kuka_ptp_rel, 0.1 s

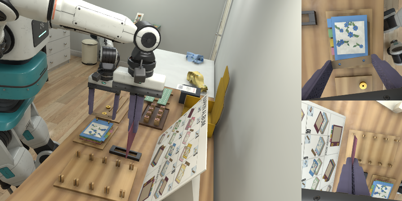R joints -37 136 23 79 -50 77 -65, 498 -425 239, 0 0 -100, -96 29 0, 2. L joints 86 -5 -93 78 89 -84 -23, 399 -114 80, -4 -5 -100, -96 28 3, 92. Torso joints 355. Base. Camera 426 -960 620, 18 86 -47, 98 -12 14

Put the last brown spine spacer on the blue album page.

R: GRIP(0.0)
L: PTP_REL {A1 -0.56, A2 -0.25, A3 -0.21, A4 -0.41, A5 -0.21, A6 0.35, A7 -1.32}
L: GRIP(85.5)
